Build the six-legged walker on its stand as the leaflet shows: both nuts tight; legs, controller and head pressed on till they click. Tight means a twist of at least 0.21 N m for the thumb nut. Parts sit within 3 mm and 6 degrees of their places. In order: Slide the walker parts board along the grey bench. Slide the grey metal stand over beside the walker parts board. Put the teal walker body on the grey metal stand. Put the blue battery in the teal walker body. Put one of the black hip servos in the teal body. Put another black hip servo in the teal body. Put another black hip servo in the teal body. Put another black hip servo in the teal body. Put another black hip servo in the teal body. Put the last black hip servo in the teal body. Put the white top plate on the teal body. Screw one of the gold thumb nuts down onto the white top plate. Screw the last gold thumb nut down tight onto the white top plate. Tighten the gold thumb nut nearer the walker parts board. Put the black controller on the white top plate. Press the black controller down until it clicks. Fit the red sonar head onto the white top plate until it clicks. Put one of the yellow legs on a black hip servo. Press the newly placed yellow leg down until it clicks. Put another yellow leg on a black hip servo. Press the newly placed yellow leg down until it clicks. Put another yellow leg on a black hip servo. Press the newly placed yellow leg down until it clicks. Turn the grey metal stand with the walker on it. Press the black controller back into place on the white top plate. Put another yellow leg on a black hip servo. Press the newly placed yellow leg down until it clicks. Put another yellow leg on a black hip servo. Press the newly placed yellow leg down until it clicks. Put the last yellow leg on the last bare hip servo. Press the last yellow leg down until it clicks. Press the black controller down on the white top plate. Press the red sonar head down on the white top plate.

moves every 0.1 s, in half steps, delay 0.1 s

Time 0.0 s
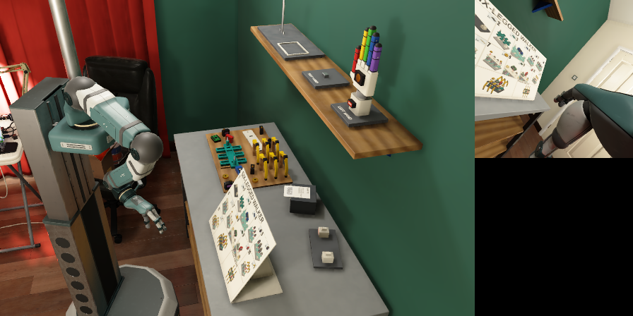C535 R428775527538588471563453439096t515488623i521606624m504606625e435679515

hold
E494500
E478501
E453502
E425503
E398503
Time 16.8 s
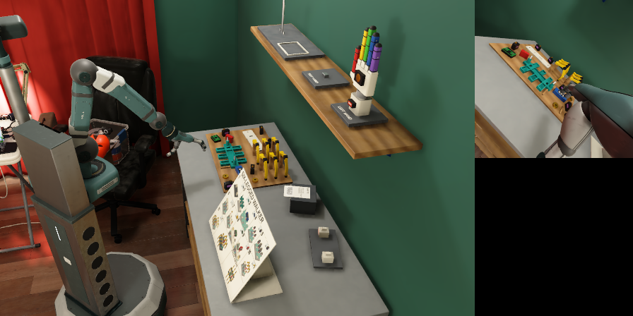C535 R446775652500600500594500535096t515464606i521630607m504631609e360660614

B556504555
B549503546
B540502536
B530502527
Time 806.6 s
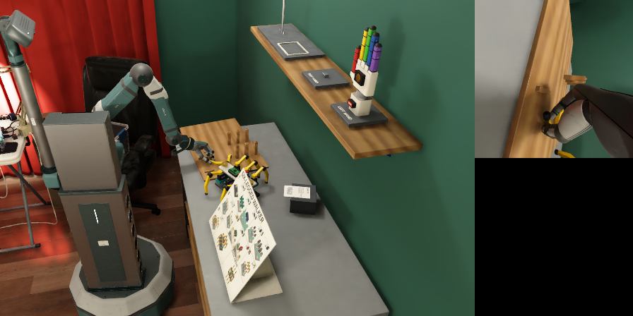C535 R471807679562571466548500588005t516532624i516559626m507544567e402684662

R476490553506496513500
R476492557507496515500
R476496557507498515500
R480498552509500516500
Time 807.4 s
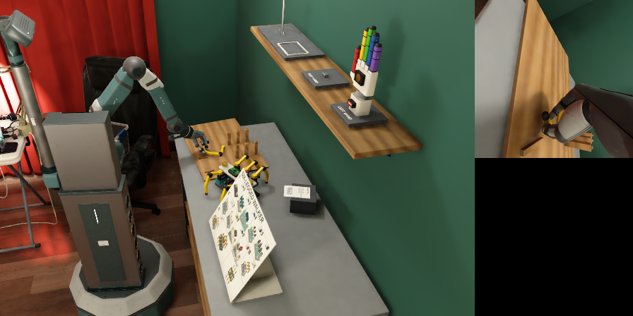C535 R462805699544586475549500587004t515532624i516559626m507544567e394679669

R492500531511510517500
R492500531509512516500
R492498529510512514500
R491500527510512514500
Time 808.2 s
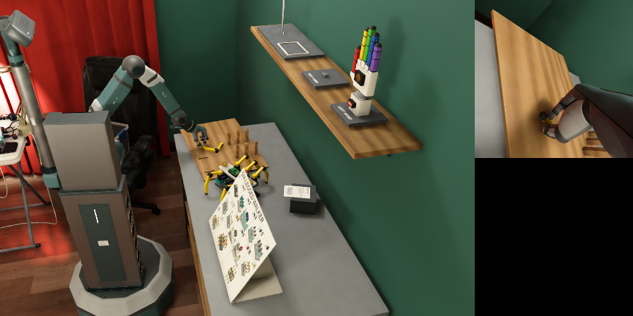C535 R458806711520596483564500577004t515532624i516559626m507544567e392679672

R498502512511516510500
R499502510509516510500
R499500510509516510500
R499498510509516510500t501504499
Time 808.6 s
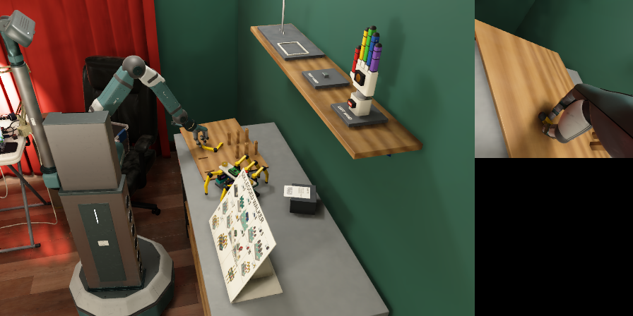C535 R458806714511599488573500568004t515532624i516559626m507544567e392680673

R499500508509516510500
R499502508512518508500
R499500508513518506500
R497500508511516506500
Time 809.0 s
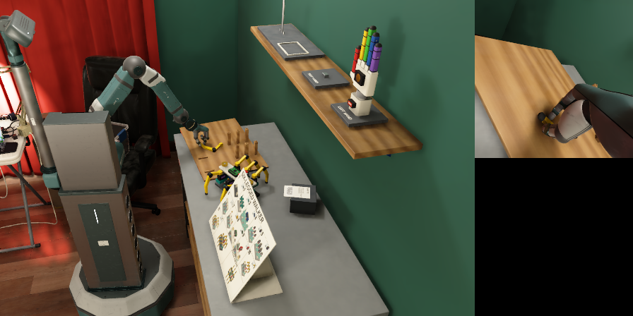C535 R457806716504600495581500558004t515532624i516559626m507544567e393680673

R497500508510516508500
R499500508512518508500
R499500508513518506500
R499502508511516506500
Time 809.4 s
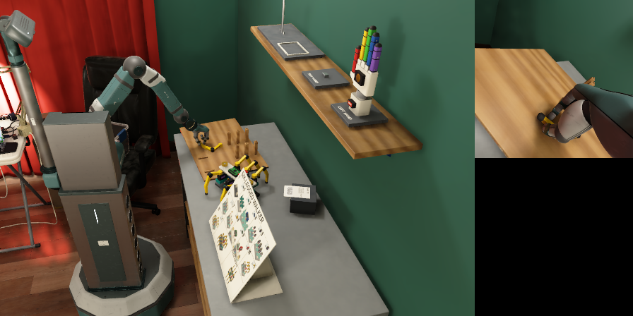C535 R457806718498600504588500547004t515532624i516559626m507544567e393680674

R498502506511516506500
R499500504508510503500
hold
hold
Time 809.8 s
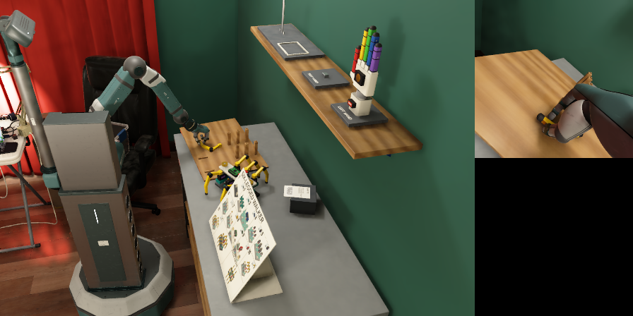C535 R456807719496599510592499539004t515532624i516559626m507544567e393681674

hold
R499502502506508502500
R498502506511514504500
R497502508513516505500
R497500508513516505500
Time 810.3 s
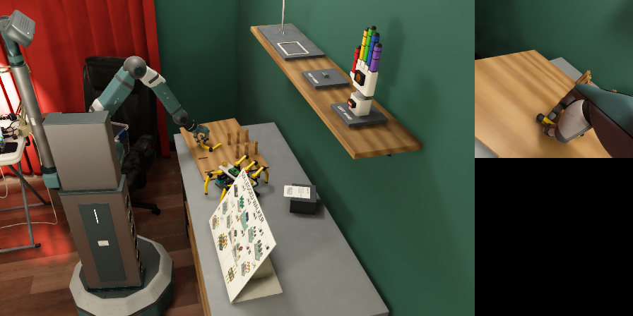C535 R456807720495599515594499535004t515532624i516559626m507544567e393681674

R497502508513516505500
R497502508513516505500
R497502509514516503500
R497502509516516503500
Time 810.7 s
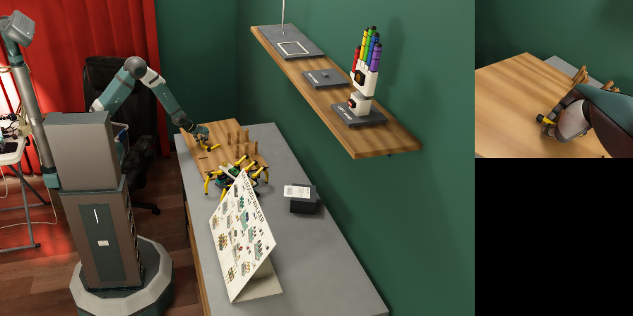C535 R456807722494597525597500523004t515532624i516559626m507544567e393681675

R497502509516516503500
R495502509516514501500
R496502507516514501500
R497502508516514501500
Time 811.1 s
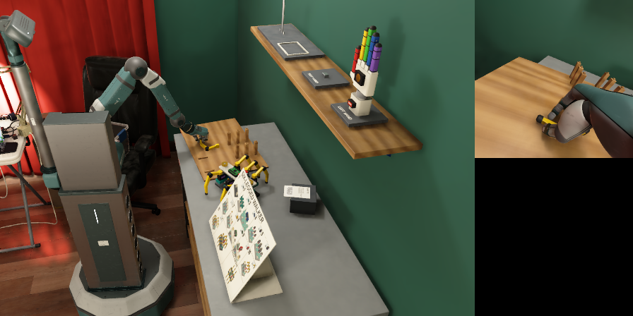C535 R455807724496593537599500512004t515532624i516559626m507544567e394682676

R499502508516514501500
R501502509516514501500
R502502507517514499500
R502504507517512499500
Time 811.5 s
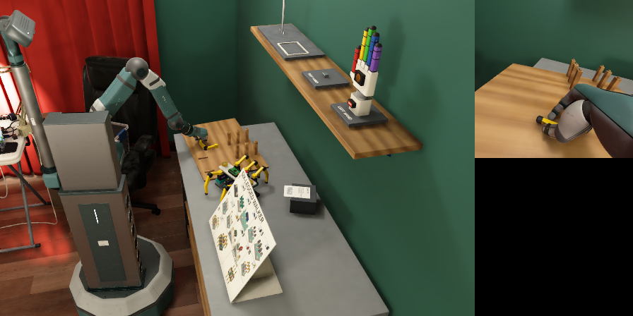C535 R455807727500588548600500501004t515532624i516558626m507544567e395684677

R502504507517512499500
R502504507517512499500
R502504507520512498500
R502504507520510498500t502503500
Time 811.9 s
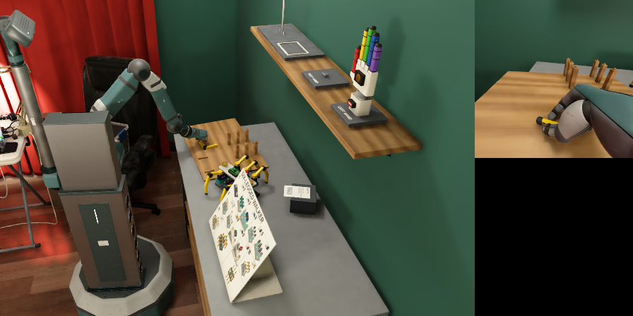C535 R456808728505581559600500492004t515532624i516558626m507544567e396686679

R502504507520510498500
R502504507520510496500
R502504507520508496500
R501504509518508496500
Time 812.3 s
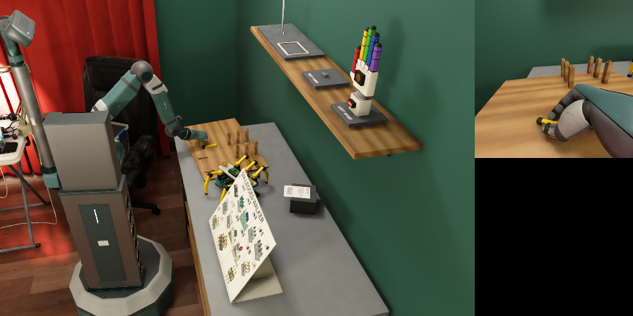C535 R456808730511571569599500484004t517532624i516558626m507544567e399690681

R503504510518506496500
R503504510518506496500
R502504507516506497500
R501504504513504498500t499505499i500496499
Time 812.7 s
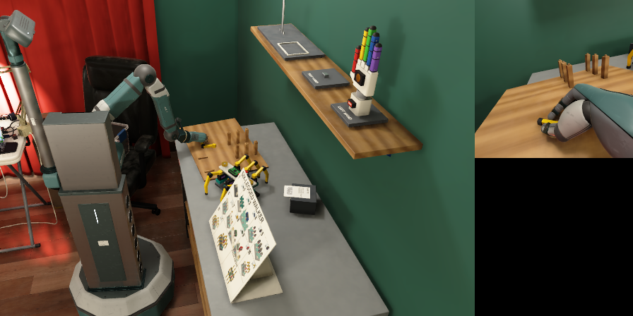C535 R457809733517561578598500479004t517532624i516558626m507544567e401694683

hold
Rt500506498i500495498
Rt501507498m500500499
Rt501508497i501494498
Rt501509497m500501498
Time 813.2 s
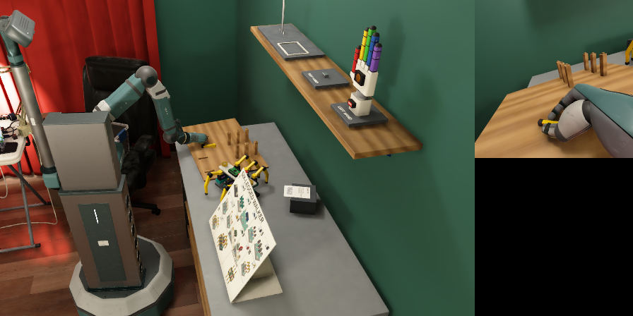C535 R458808733519556580597500477003t516532624i516557625m506544566e402696684

Ri501493498m500501498
R499504504502500501500t501508498m500500497
hold
Rt501506499i501495499m500500499
Rt500502500i500499500m500500501
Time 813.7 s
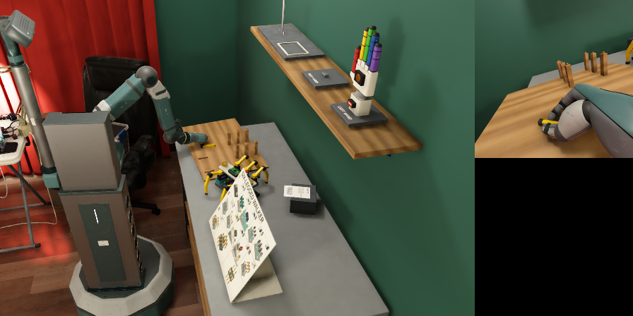C535 R457809733519556581597500477004t516532624i516556625m506545563e402696684

Rt500499500i500501500
Rt500497500i500503500
Rt499495499i499505499
Rt499493500i499510500m500501504
Rt499497500i499508500m500499508
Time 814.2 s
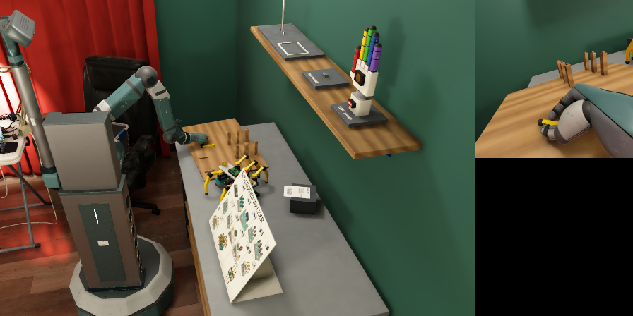C535 R457809733519556581597500477010t516528624i516560625m506545564e402696684

Rm500499509
hold
Rm499500507
Rm499501507
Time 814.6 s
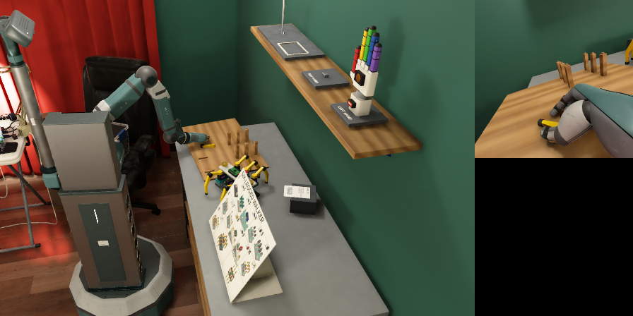C535 R458808733519556581597500477015t515526624i515568625m507543571e402696684

Rm499501508
hold
Rm500502505
R501508504
R508508503499500502500
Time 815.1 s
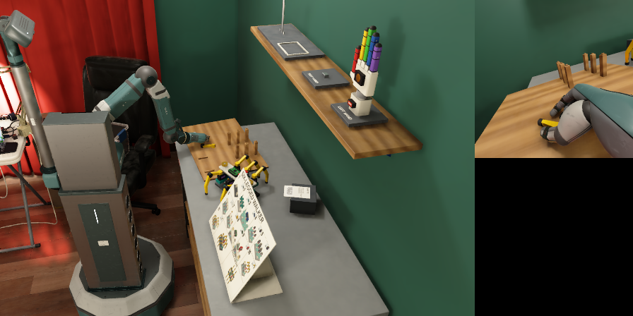C535 R458808733519556581597499477014t515526624i515568625m506543577e402696684

R513508500497500501500
R515508501497500501500
R515506501497500503500m500501502
R510504501
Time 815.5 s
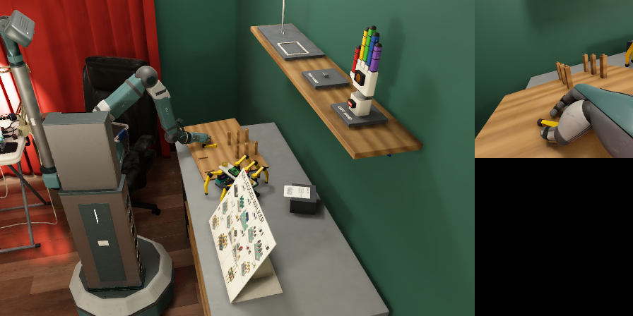C535 R460808732520557579597499476015t515526624i515568625m506543577e403696683

R506498502
R499484504m500501499
R494472504
R493464502m500500497
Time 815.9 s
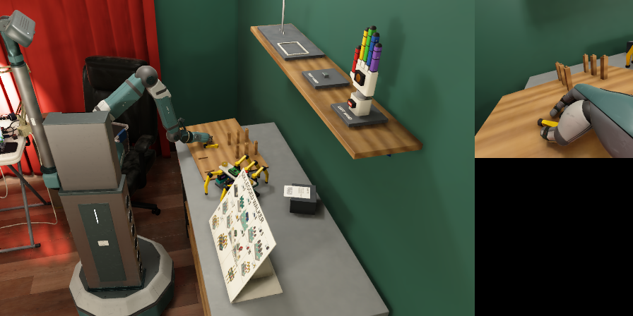C535 R462807732519559579597500476015t515526624i515568625m506544578e402694682

R496470501
R499482502m500499498
hold
R500500500m500500499
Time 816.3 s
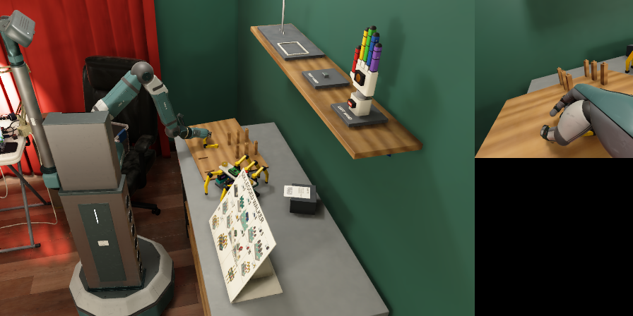C535 R461801733519558579597500476015t515526624i515567625m506544575e399690681

hold
hold
R500484500t500497500i500503500
R501468498t500485500i500515500
R503468484494500500500t500474500i500526500
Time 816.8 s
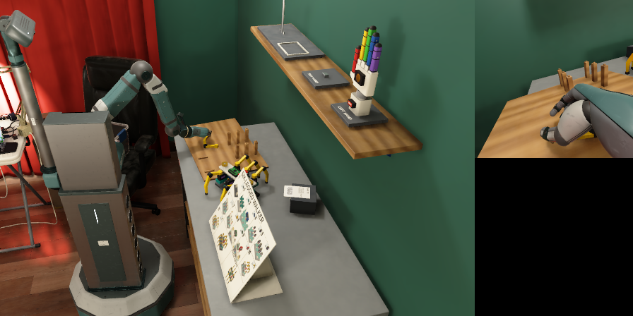C535 R461799733519558579597500476017t515524624i515569625m506544574e398689680

R511474468485500501500t500471500i500528500
R517484455476498502500i500519500
R521492446470496502500t500490499i500509499
R523496440469496504500
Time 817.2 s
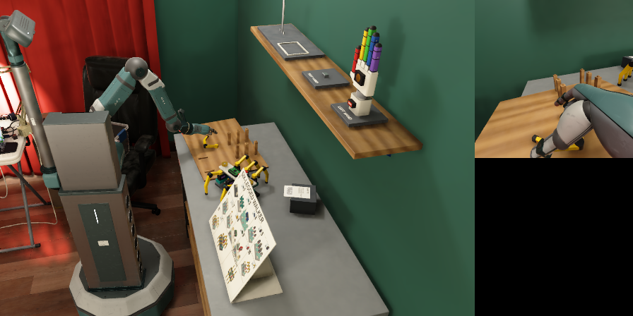C535 R463794725518568571597498477063t515494625i515600625m506544574e394682675

R524498441471496505500
R522498448475496506500
R517502457479496506500
R512514472487498502500
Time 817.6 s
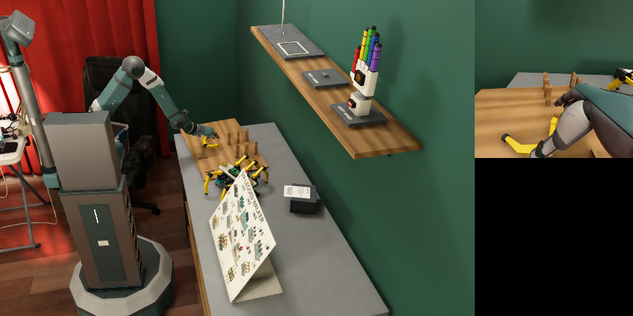C535 R468795713513582556598497481063t515493624i515598626m506544574e393678668

R506524489
R503518497
R501506498500500500500
hold
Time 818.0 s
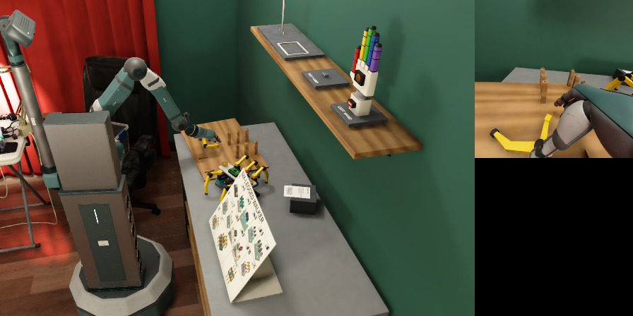C535 R469798711512584553598497482063t515493624i515598626m506544574e395679667

hold
hold
R499514504497498501500
R500528506496496501500
R502534507496496501500
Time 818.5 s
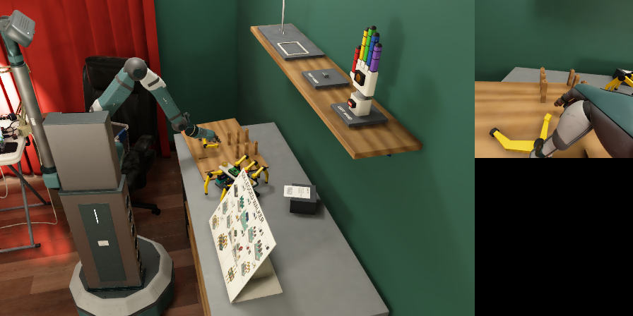C535 R468799711512584553598497483063t515493624i515598626m506544574e396680668

R499534502
R498528499
R500524500
R500514500
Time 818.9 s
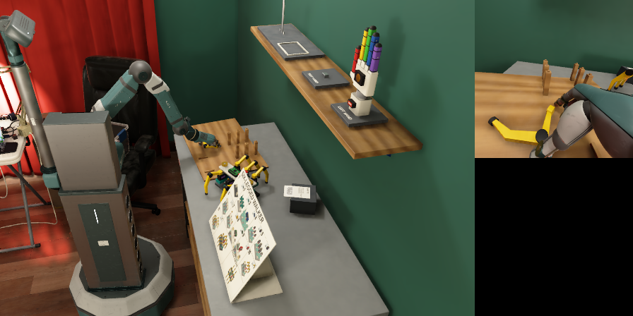C535 R468806711510585551599497484063t515493624i515598626m506544574e400685670

hold
R500500500
hold
hold
Rt500506500i500499499
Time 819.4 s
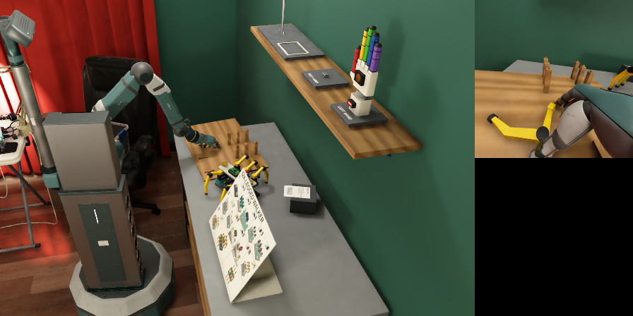C535 R468808711510585551599497484064t515492624i515598626m506544574e401686671

Ri500499499
Rt500506500i500500499
Rt499507500
Rt499507500i500504498
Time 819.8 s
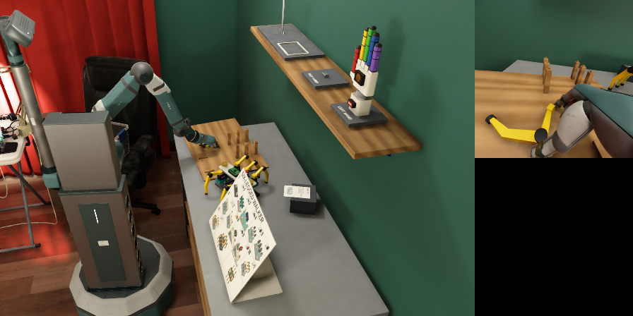C535 R468808712510585551599497484056t516497624i515593627m506544574e401686671

Rt499507500i500504498
Rt499507501i500509498
Ri500503499
Rt499514500i500493501m500500497
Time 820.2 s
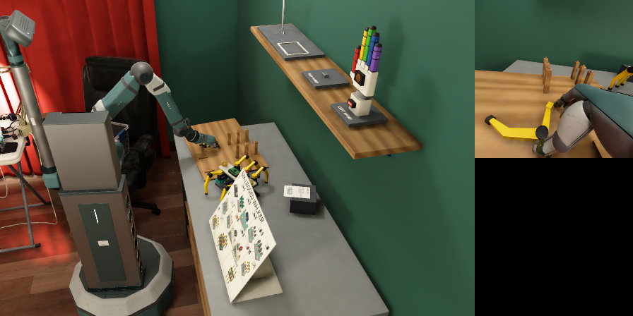C535 R468808712510585551599498484052t516503624i515597626m506544574e401686671

Rt500522499i501482502
Rt500521498i501485501m500500497
Rt500516498i501490499m500500497
Rt500524496i502474491m500500497
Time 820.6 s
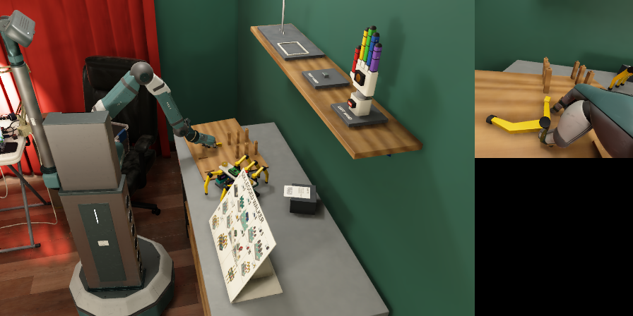C535 R468808712510585551599497484021t517524624i516575629m506544571e401686671

Rt501529494i502474490m500500497
Rt500522496i500484493m500500497
Rt500505500i499504501m500500497
Rt499491504i498506504m500500507
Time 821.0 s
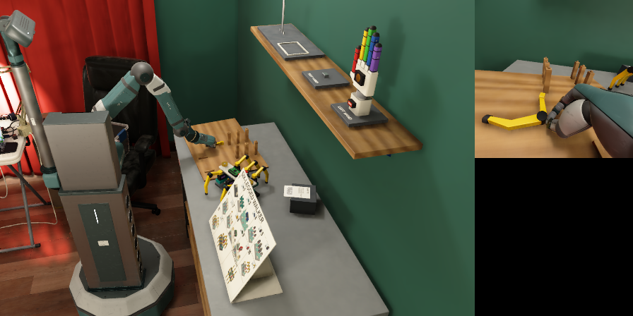C535 R468808711510585551599497484000t516546621i517556622m506544567e401686671

Rt499494503i499504503
Rt499497503i499501502
Rt499502501i500495500m500500502
Rt499503500i500494500
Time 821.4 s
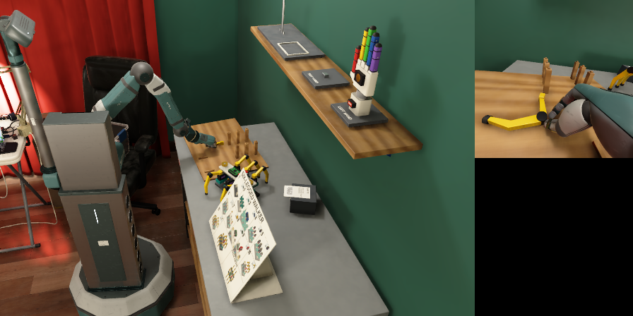C535 R468808711511585551599497484000t516541624i516561626m506544574e401686670

R500500500i501494500
R501498498t499489500i499504500
R500488494t499483499i499508499
R498476493498500499500t500491500i500504500
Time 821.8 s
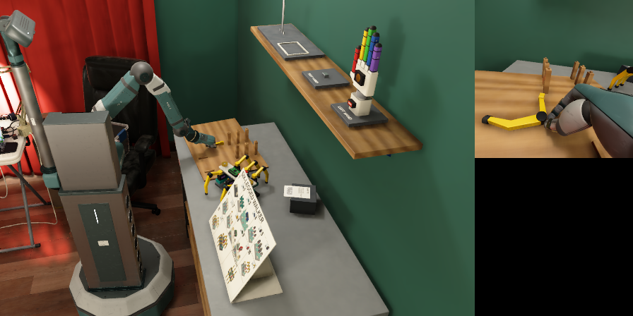C535 R468808711510585551599497484000t515538624i516558626m506543574e400686670

R497464497496496499500t500487500i499513500
R499460504492492499500
R498474512487486500500
R498490518484482499500i500503500
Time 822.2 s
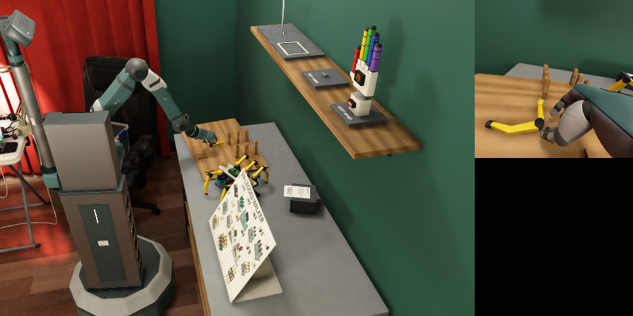C535 R468800711509587548599496488019t515523624i515571626m506543574e396681668

R497498522482478498500
R497498522479478499500
R495498521481478500500
R495498521482478498500
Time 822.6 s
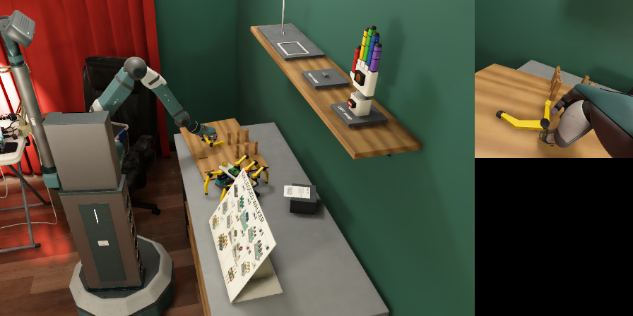C535 R467800715503593536600495505021t515521624i515572626m506543574e394680669

R495500521482476498500
R495500521482476498500
R495500520482476498500
R495500520484478499500
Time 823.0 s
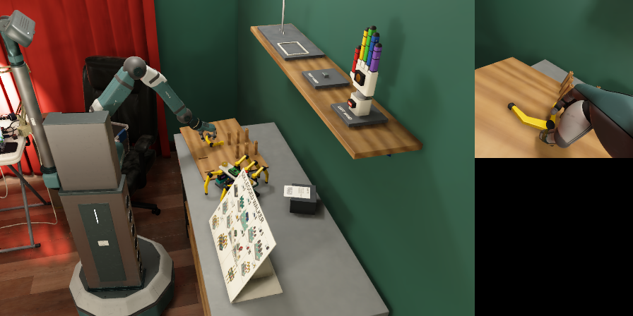C535 R466800718500597523597495523021t515521624i515572626m506543574e394680671

R495500521484478499500
R495500521484476499500
R495500520484478499500
R496498518486480497500
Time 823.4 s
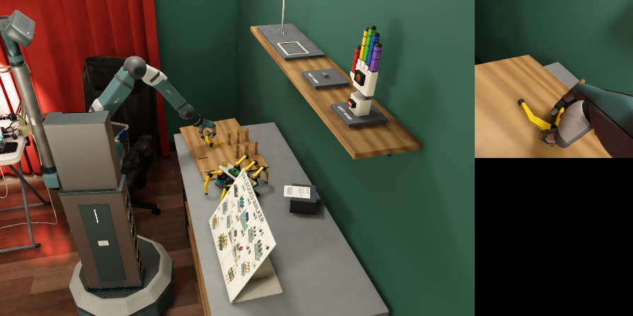C535 R465800722498599510592498540021t515521624i515572626m506543574e393681673

R495500513490484499500
R497500509494490500500
hold
R499500502500498500500
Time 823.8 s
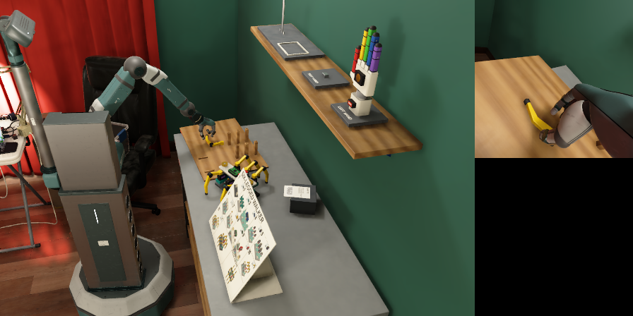C535 R464800724498600503587500549021t515521624i515572626m506543574e393681675

hold
R500500500500500500500
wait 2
R498512499
R499522497
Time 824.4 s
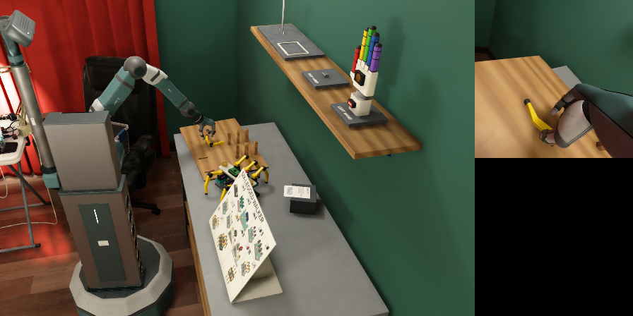C535 R464800724498600503587500549021t515521624i515572626m506543574e393681675

R501528498
R502526501
R500524500
R500520500
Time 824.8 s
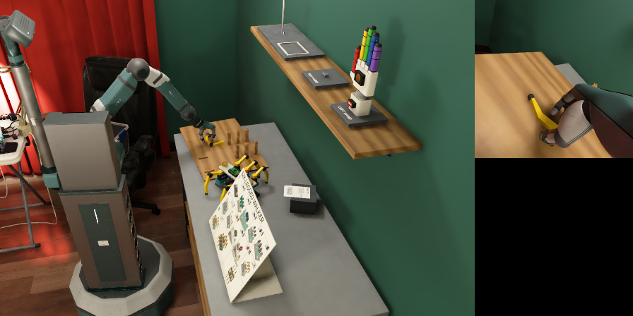C535 R464806724498600503587500549021t515521624i515572626m506543574e396684676

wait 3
R500502500
hold
hold
Rt501506500i500494500
hold
